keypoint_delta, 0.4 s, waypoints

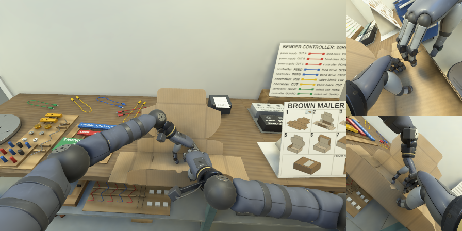R 59 506 342, -7 94 34, -19 -35 92, 47, tips 17 20 125, 21 82 125, 4 82 125, -12 83 122, -28 85 109. L 52 557 417, 5 97 -25, -100 5 -4, 55, tips 15 -12 125, 21 -82 126, 4 -82 125, -13 -83 122, -27 -84 109. Base. Camera 1457, 0 61 80, 100 0 0

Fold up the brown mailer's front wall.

R506514525518496428514532445t498497499m500499500r500499500 L498514501506499498497498497t493498500i500499500m500500500r499500501l500500500 B500500500
